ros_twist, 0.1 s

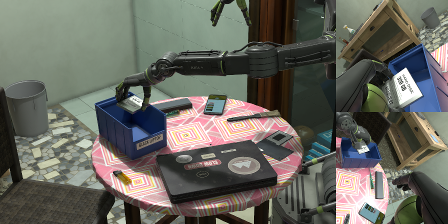R 422 63 374, 0 0 -100, 100 0 0, 96, tips 15 -12 123, 21 106 124, 4 106 125, -13 107 122, -28 104 102. L 733 269 162, 26 2 -97, -87 43 -22, 64, tips 15 -8 124, 21 -87 125, 4 -88 125, -13 -87 122, -28 -84 109. Camera 300 1889 1024, 17 -86 -48, -98 -17 -5

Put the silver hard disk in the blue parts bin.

right_twist: {linear: {x: 0.000, y: 0.000, z: 0.000}, angular: {x: 0.00, y: 0.00, z: 0.00}}
right_gripper: {position: 0.096}
right_thumb: {thumb_x: 0.000, thumb_y: 0.000, thumb_z: 0.000}
right_index: {index_x: 0.000, index_y: 0.000, index_z: 0.000}
right_middle: {middle_x: 0.000, middle_y: 0.000, middle_z: 0.000}
right_ring: {ring_x: 0.000, ring_y: 0.000, ring_z: 0.000}
right_little: {little_x: 0.000, little_y: 0.000, little_z: 0.000}
left_twist: {linear: {x: 0.005, y: -0.001, z: -0.029}, angular: {x: 0.00, y: 0.00, z: 0.00}}
left_gripper: {position: 0.049}
left_thumb: {thumb_x: -0.008, thumb_y: 0.011, thumb_z: 0.000}
left_index: {index_x: 0.000, index_y: 0.000, index_z: 0.000}
left_middle: {middle_x: -0.003, middle_y: -0.017, middle_z: -0.002}
left_ring: {ring_x: 0.000, ring_y: 0.000, ring_z: 0.000}
left_little: {little_x: 0.000, little_y: 0.000, little_z: 0.000}
